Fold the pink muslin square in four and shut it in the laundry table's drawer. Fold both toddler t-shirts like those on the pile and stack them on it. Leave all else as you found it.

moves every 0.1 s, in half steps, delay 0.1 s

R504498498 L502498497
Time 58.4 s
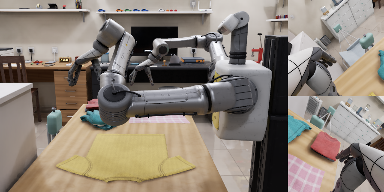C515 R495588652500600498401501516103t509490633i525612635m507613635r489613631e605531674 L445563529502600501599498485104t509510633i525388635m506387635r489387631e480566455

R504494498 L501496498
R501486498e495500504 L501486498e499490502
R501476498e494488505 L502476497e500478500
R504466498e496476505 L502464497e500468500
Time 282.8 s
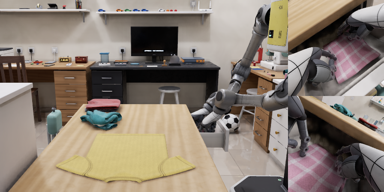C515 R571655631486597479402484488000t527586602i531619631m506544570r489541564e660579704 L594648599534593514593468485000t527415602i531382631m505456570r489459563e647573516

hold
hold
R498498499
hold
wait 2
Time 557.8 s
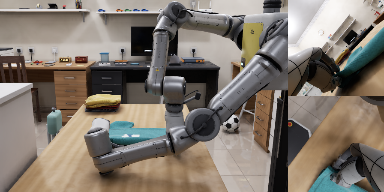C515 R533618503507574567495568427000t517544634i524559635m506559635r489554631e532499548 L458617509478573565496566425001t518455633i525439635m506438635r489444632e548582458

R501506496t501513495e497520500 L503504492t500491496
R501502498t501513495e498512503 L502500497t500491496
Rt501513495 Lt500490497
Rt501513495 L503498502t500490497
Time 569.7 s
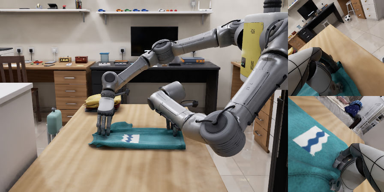C515 R460620540495600498494497400030t516531632i524575634m506580634r489579631e527539615 L535620538501600501495501400029t516468632i524424635m507421634r488422632e557581433

R504506488t500506499i500496500m500495500r500495500 L500504487t499495499i500506499m500505500r500505500
R504506488t499505500m500496500r500495500 L500504487t499495499i500506499m500505500r500505500
R503506487t499504500i500498501m500497500r500496500 L501504488t499496499r500504500
R503506490t499504500i500499501m500497500r500496500 L501504488t499497500i500504500m500504500r500503500
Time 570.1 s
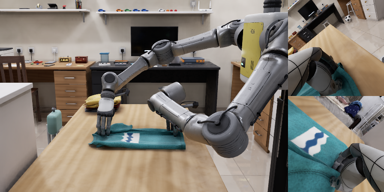C515 R460620538495600497493497400017t517537631i524568633m506573634r489573631e527540614 L534620536501600502495502400016t517461631i524431634m507427634r489428632e559581431

R503506492t499504499i500499500m500497500r500496500 Lt499497500i500503500r500503500
R504506495t499505499i500499500m500497500 Lt499497500i500503500m500503500r500503500
Rt499504499m500497500r500497500 L501504496t499497500i500504500m500503500r500503500
R504504498t499503500i500500501 Lt499497499m500503500r500503500
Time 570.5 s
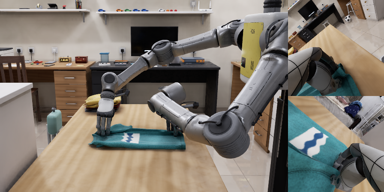C515 R460621537495600497493497400009t517541631i523564633m506569634r489568631e527540613 L534620535501600502495502400010t517458631i524434634m507431634r489432632e559581430

Rt499503500i501500501r500498500 L501502496t499496499i500504499m500503500r500503500
R504502501t499503500i501499501m500498500r500498500 Lt499496499m500503500r500503500
Rt499503499i500499500m500498500r500497500 Lt499497500
Rt499504499i500498500m500497500 L501500498t499497499i500503500m500502500r500502500
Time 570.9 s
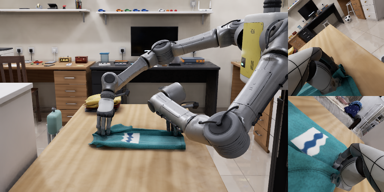C515 R460620537495600497493497400005t518543631i524563633m506567634r489566631e527540613 L534620534501600502495502400004t518456631i524437633m507434634r489435632e559581430

R503502500t499504499r500498500 Lt499497499m500502500
R503500500t499504499i500498500 L501498498t499496499m500503500r500502500
Rt499504499i500497500m500498500r500498500 Lt499496499i499503499
Rt499504499 Lt499495499i499504499r500502500
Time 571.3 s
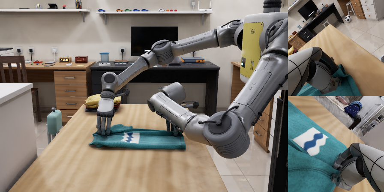C515 R460620537495600497493497400003t518544631i524562634m506565634r489563631e526540613 L534620534501600502495502400003t518456631i525438634m507436634r489437632e559580430

Rt499505499m500498500 Lt500495498m500503499r500502500
Rt500505498i500496499m500498499r500498500 Lt500495498
Rt500506498m500497499 Lt500494498i500505499r500502499
Rt500506498 Lt500494498
R503498500t500506499 L501496498498500499500t500494499
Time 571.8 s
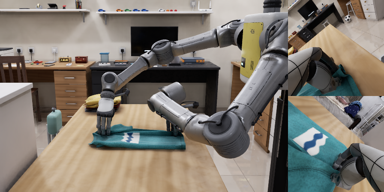C515 R460620537495600497493497400002t518544631i525562634m506563634r489561631e526539613 L534620534501600502495502400002t518456632i524438634m507437634r489439632e559580430

R503492500499498502500t500506499i499496499 L502490497496500499500t500494498m499503499r500501500
R501484496498498503500t500506498i499495499r500499500 L502482497492500501500t500493498
R501476493498500503500t500507497m500497499r500498500 L501476496489500501500t500493497i499505498m500504499r500501500
R502470491498500503500t500507497i499494498 L502474494489500501500t500493497r500501500
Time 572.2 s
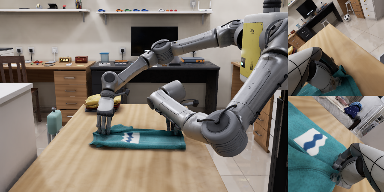C515 R460619536494600496494496400001t518545632i524562635m506563634r489560631e527539614 L534618533501600498495499400002t518456632i525438634m506437634r489440631e557579430

R503470492496500505500t500507497 L503474492489500501500t500493497
R502474491494500505500t500507497 L503474492487500500500t500493498
R503476487492500504500t500507497 L502474491487500500500t500493498
R501478486490502503500t500508497 L500476490487500500500t500493498
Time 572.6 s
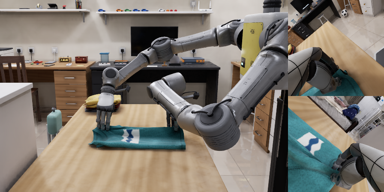C515 R459613534491599494494493400001t518544632i524561634m506563634r489559631e526536616 L534613531501599490495490401002t518456632i524439634m507438634r489441631e552574431

R501476486489502504500t500508498 L500476487487500500500t500492497r500501500
R502476484488500506500t500508498 L502476484487500500500t500492497
R504476482485500506500t500507497 L504476482487500500500t500492497
R502478481484500505500t500507497m500497499 L502478481487500500500t500492497i499506498
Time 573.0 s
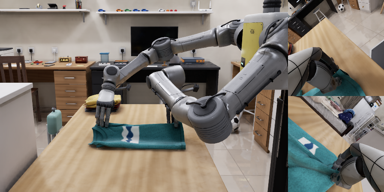C515 R459608531488598486494485401001t518545632i524562635m506563634r489559631e527536618 L534608528500598481495481402002t518456632i524439634m507438635r489441631e548570432

R502478481485500506500t500507497 L500478480486500502500t500492497
R503476480486502505500t500508498 L500478480487500500500t500492497
R502474481489502504500t500508498 L502476481487500500500t500492497
R502474481489500504500t500508497 L503474480490500500500t500492497
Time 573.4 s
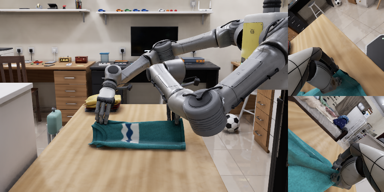C515 R459603526484596476494475403001t518545632i524562635m506563635r489559631e529539620 L534603524500596472495472404002t518456632i524439634m507438635r489441631e544565432

R500472480489500504500t500508497m500496499 L502472478492500501500t500492497
R502472478492502504500t500508497i500493498r500499500 L500472477492500501500t500492497
R501470476492502504500t500508497 L498472476490500500500t500492497
R502470474492500504500t500508497 L498472476492500501500t500492497
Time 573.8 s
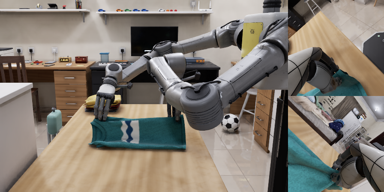C515 R459597521482593469494468405001t518545632i524562635m507563635r489558631e529540621 L534597519499594466495466406002t518456632i524439634m507438635r489441631e542560431

R502474474492500504500t500508497 L500472474493500499500t500492497
R501474476495502504500t500508497 L501472476493500499500t500492497
R501476476495502504500t500508497 L501474476494500501500t500492497e495474484
R501476473495500504500t500508497 L501476473494500501500t500492497
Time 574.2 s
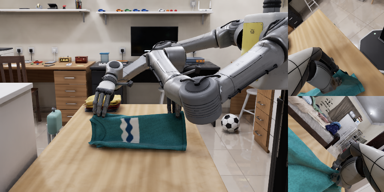C515 R458592516479591465494463407001t518545632i525561635m507563635r489558631e528540619 L533592513499592461495461408002t518456632i524439634m507438635r489441631e540555429

R501480470496500502500t500508497 L502478468494500501500t500492497
R500478467496502502500t500508497 L502478468496500499500t500492497
R500480467496502502500t500508497 L502480468496500499500t500492497
R501482473496500502500t500508497 L501482473t500492497
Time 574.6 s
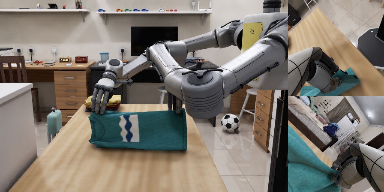C515 R458587510478590462494460408001t518545632i525561635m507563635r489558631e527539616 L533587507499591458496458409002t518456632i524439634m507438635r489441632e541550424

R503484480498500503500t500508497 L500486480497500500500t500492497
R503488490t500508497 L501492488t500492497
Rt500508497 Lt500492497
Rt500508497 Lt500492497
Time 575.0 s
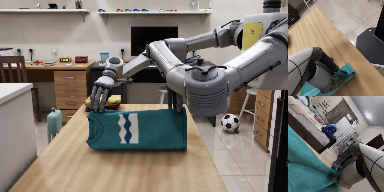C515 R458584505476589461495458409001t518545632i525561635m507563635r489558631e526538613 L533584502499590456496456410002t518456632i524439634m507438635r489441632e542547421

Rt500508497 Lt500492497
Rt500508497 Lt500492497
Rt500508497 L502498501t500492497
Rt500508497 Lt500492497
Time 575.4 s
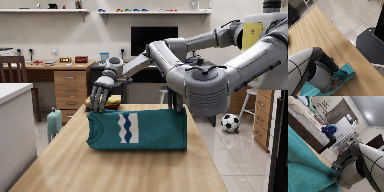C515 R458584505476589461495458409001t518545632i525561635m507563635r489558631e526538613 L533584502499590456495456410002t518456632i524439634m507438635r489441632e542547421

Rt500508497 L503498502t500492497
Rt500508497 Lt500492497
Rt500508497 Lt500492497
Rt500508497 L502498501t500492497
Rt500508497 Lt500492497
Rt500508497 Lt500492497
Rt500508497 Lt500492497
Rt500508497 Lt500492497
R502502504t500508497 L502502504t500492497
R502508507499500502500t500508497 L503508510497500500500t500492497
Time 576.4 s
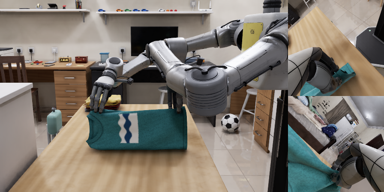C515 R458584505476589461495458409001t518545632i525561635m507563635r489558631e526538613 L533584502499590456495456410002t518456632i524439634m507438635r489441632e542547421

R503512510t500508497 L503512512t500492497
R503512512499502502500t500508497 L502514514497500500500t500492497
R505512514498502503500t500508497 L502514514497500500500t500492497
R503512515498502503500t500508497 L503514515496500502500t500492497
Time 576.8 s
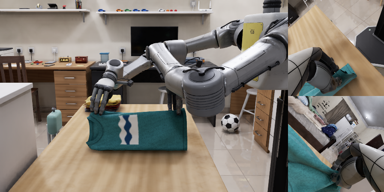C515 R458587506475588460494458410001t518545632i525561635m507563635r489558631e527541615 L533587504499589455495455411002t518456632i524439634m507438635r489441632e541549424

R504512518t500508497 L504512518496500502500t500492497
R502510520498500503500t500508497 L502510520496500502500t500492497
R504508521498500503500t500508497 L503510522496500499500t500492497
R506508522498502503500t500508497 L503508522496500499500t500492497
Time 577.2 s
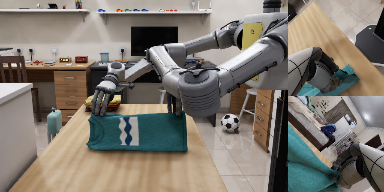C515 R458590510473587459495456410001t518545632i525561635m507563635r489558631e529545618 L533590507499588452496452412002t518456632i524439634m507438635r489441632e539550428

R506508525t500508497 L503508525494500501500t500492497
R506508528499500502500t500508497 L505508526t500492497
R505508526496500502500t500508497 L506508528496500502500t500492497
R505512526t500508497 L505510526494500501500t500492497
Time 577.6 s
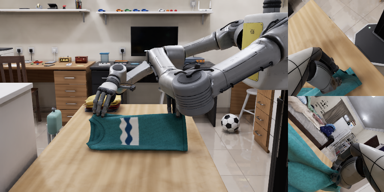C515 R458592515472586458495455411001t518545632i525561635m507563635r489558631e532547622 L534592512499586449496449414002t518456632i524439634m507438635r489441632e536552435

R503512525498502503500t500508497 L505512526494500501500t500492497
R503514525498502503500t500508497 L506512525t500492497
R503514522498502503500t500508497 L504512524497500500500t500492497
R503514522498502503500t500508497 L503514525494500501500t500492497
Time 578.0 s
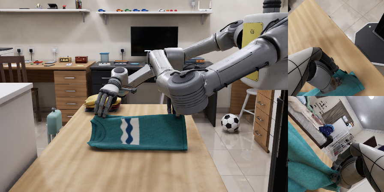C515 R459595521470585456495453412001t518545632i525561635m507563635r489558631e535552626 L534594518499584446496446416002t518456632i524439634m507438635r489441632e533553442

R504516524498502503500t500508497 L502516524t500492497
R506518525498502503500t500508497 L502516524496500502500t500492497
R503516522499502504500t500508497 L503518522496500502500t500492497
R503518522499502504500t500508497 L503520522496500499500t500492497
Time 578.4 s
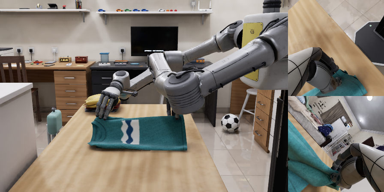C515 R459598526467583455494451413001t518545632i525561635m507563635r489558631e539556629 L534598523499582443496443418002t518456632i524439634m507438635r489441632e532555448

R503520522499502504500t500508497 L503522522496500499500t500492497
R504522521t500508497 L504524524496500502500t500492497
R504522521500502503500t500508497 L504524524496502502500t500492497
R504524521500502503500t500508497 L504526521496502502500t500492497
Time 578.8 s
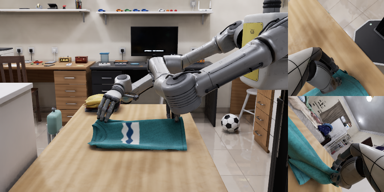C515 R459603530465582455495450413001t518545632i525561635m507563635r489558631e542561631 L534603528499580440496440420002t518456632i524439634m507438635r489441632e531557455

R504526521500502503500t500508497 L504526521497500500500t500492497
R504524521t500508497 L504526521497500500500t500492497
R502524520t500508497 L504526521497500500500t500492497
R502524520t500508497 L504526521497500500500t500492497
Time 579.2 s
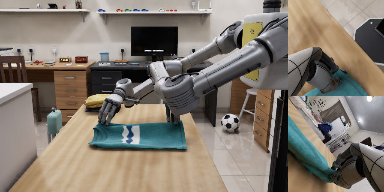C515 R459608535463581456495450413001t518545632i525561635m507563635r489558631e545565633 L535608533498578437496437422002t518456632i524439634m507438634r489441631e531559461

R504522518t500508497 L504522518t500492497
R505518516t500508497 L503518515499500502500t500492497
R503514512t500508497 L505514514t500492497
R501510511t500508497 L503510512t500492497
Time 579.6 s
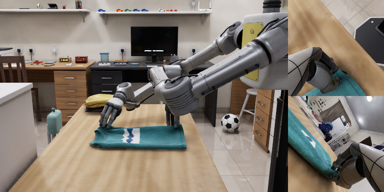C515 R460613539463581456494450413001t518545632i525561635m507563635r489558631e548568633 L535614537498576435496435424002t518456632i524439634m507438634r489441631e531562466

R501508508t500508497 L503508510t500492497
R502506507t500508497 L502506507t500492497
R502502504t500508497 Lt500492497
Rt500508497 Lt500492497
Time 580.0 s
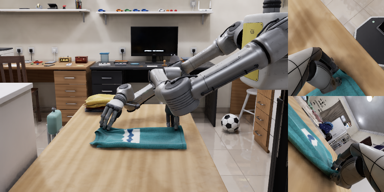C515 R460616542463581456494450413001t518545632i525561635m507563635r489558631e549569633 L535616540498576435496435424002t518456632i524439634m507438634r489441631e532563469

Rt500508497 Lt500492497
Rt500508497 Lt500492497
Rt500508497 Lt500492497
Rt500508497 L503498500t500492497
R502498497t500508497 Lt500492497
R501498496t500508497 L504498498t500492497
Rt500508497 Lt500492497
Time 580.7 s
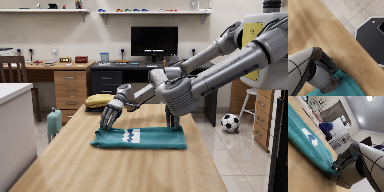C515 R460616542463581456494450413001t518545632i525561635m507563635r489558631e549569633 L535616540498576435496435424002t518456632i524439634m507438634r489441631e532563469

Rt500508497 Lt500492497
Rt500508497 Lt500492497
Rt500508497 Lt500492497
R501496498t500507498 L501498498t500492497
R502494497t500502500i499497499m500497499r500502500 L501496496t500492497
R504494495t499493501i499503500m500502499r500507500 L501494493503500500500t500493498i500504499r500499500
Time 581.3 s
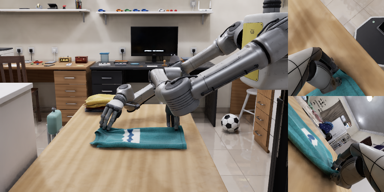C515 R460616542463581456494450413001t518545632i525561635m507563635r489558631e548569633 L535616540498576435496435424002t518456632i524439634m507438634r489441631e532563469

R503494492t498491502i500505501m500503500r500508500 L501492493t499499500i500501500m499500500r500497500
R503494492t498491501 L501492493t498507502i500495501m500496501r500492500
R502494494t499492501i500506501m500505501r500506500 L501494493t498511502i500492501m500493501r500490500
R502494497t499496500i500503500m500503500r500503500 L502494494i500495501m500496501r500495500
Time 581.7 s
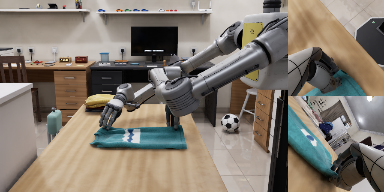C515 R460615541463581456494450413012t516537634i525565636m507565635r489565631e548569633 L535615538498577436496436423004t517458633i524438635m506437635r489438631e532562467

R502494497t499495500i500505500m500505500r500506500 L502496497502500501500t499507500i500495500m500495500r500495500
Rt499496500i500504500m500505500r500505500 L502496497t499506500i500495500m500495500r500495500
Ri500504500
R503496500 L500498500
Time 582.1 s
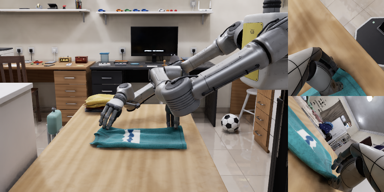C515 R460614540463582456494450413024t515530634i525571636m507571635r489571631e548568633 L535614538498578437496437423023t515469634i524430635m507430635r489430631e532562466

R502494504t500499500 L502496504501500498500
R501492511502500501500 L503494510503500500500
R502490517 L504492518504500501500
R504488521504500501500 L503490522506500499500
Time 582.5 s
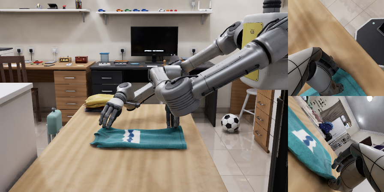C515 R460613542462582456495451413027t515529634i525573636m507573635r489573631e548568634 L535614539498578438496438422028t515471634i524427635m507427636r489427632e532562467

R503486522506500499500 L503486525508500499500
R501484521506500499500 L503484522508500499500
R502482517 L503482515507500501500
R503480512506500499500t500498500i500501500m500502500r500502500 L504480508510500500500t500502500i500498500m500498500r500498500
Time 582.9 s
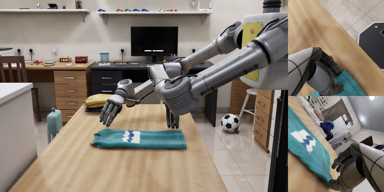C515 R460611546462583459495454412028t515529634i525573636m507573635r489573631e548564639 L535611544499581442496442419028t515471634i524427635m507427636r489427632e531562469

R504476505510498497500 L505474504513500500500
R502468501512498494500t500497500i500502500m500502500r500503500 L503468500516500499500t500502500i500498500m500498500r500498500
R503464500513498493500i500502500m500502500 L500464500520500500500t500502500i500498500m500498500r500498500
R503460500515496491500t500498500i500503500m500502500r500502500 L500462500521500499500t500502500i500498500m500498500r500498500
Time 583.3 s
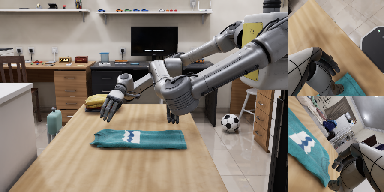C515 R460607548464586464494459409031t515527634i525574636m507575636r489575631e546556642 L536606546499586449496449414031t515473634i525426636m507425636r488425632e531562467

R501458498516496489500t500498500m500502500r500502500 L500462497521500499500t500502500i500498500m500498500r500498500
R498462499515496491500t500498500i500502500m500502500r500502500 L501466496520500498500t500502500i500498500m500498500r500498500
R500470497512498491500t500498500i500502500m500502500r500502500 L502474497517500498500t500503500i500498500m500498500r500498500
R501480498509498495500t500498500 L504482498511500499500r500498500
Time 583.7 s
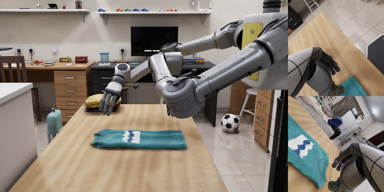C515 R460600549470591472494469405036t514525634i525577636m507577636r489578631e540542642 L535599547499593463495463407036t514475634i525423636m507423636r488423632e532562460

hold
hold
hold
hold
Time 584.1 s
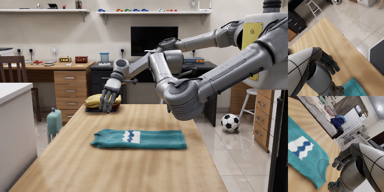C515 R460597549473593476494473404039t514523634i525578636m507578636r489579631e538537641 L536597547500595468495468406039t514477634i525422636m507422636r488421632e533562458

R502494497 L502494497
R502482497e499494494 L502482497e498480499
R501464498e499478494 L501466498e498462499
R503450500e498462493 L503452500e499454502
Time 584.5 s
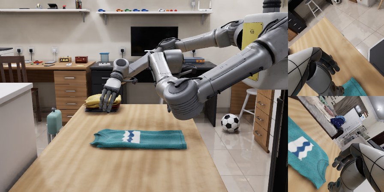C515 R460596549473593476494473404039t514523634i525578636m507578636r489579631e538536641 L536596546500594467495467406039t514477634i525422636m507422636r488421632e533561458

R503444500e496454495 L503444500e499452502
R503448500e496454495 L501448498e499452502
R502454497e498458493 L501454498e500456500
R502456497e498462493 L501456498e500458500
